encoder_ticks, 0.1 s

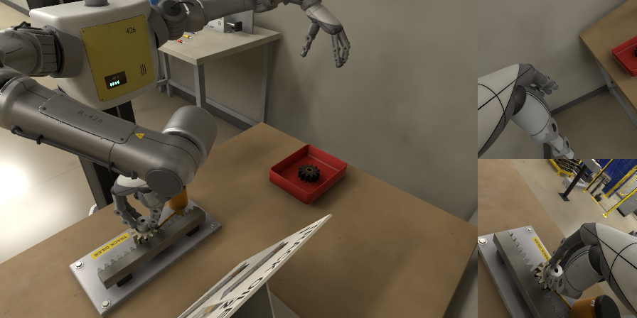R joints 97 58 -108 73 -63 108 5, 578 -327 77, 0 -1 -100, -93 -37 0, 18, tips 16 33 133, 26 67 135, 6 68 135, -11 46 60. L joints 58 85 -37 123 74 -80 54, 608 364 211, 0 0 -100, -100 0 0, 104, tips 9 10 133, 25 -112 135, 7 -113 135, -11 -113 131. Torso joints 620. Base. Camera 968 -545 542, -47 64 -61, 80 60 1
3153,2714,823,2881,1334,3272,2104,18,16,33,133,26,67,135,6,68,135,-11,46,60,2710,3011,1633,3453,2889,1135,2663,104,9,10,133,25,-112,135,7,-113,135,-11,-113,131,620,0,0,2048

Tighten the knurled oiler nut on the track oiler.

3108,2747,841,2834,1483,3235,2353,3,18,63,121,23,53,130,6,54,129,-11,46,60,2710,3012,1633,3453,2890,1136,2663,104,9,10,133,25,-112,135,7,-113,135,-11,-113,131,620,0,0,2048
